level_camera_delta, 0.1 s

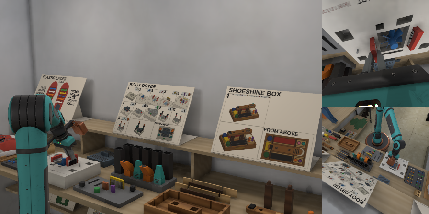R -440 578 1670, 23 91 35, -83 0 56, 11. Camera 1461, 0 19 98, 100 0 0

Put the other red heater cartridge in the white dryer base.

R500513499500500500489
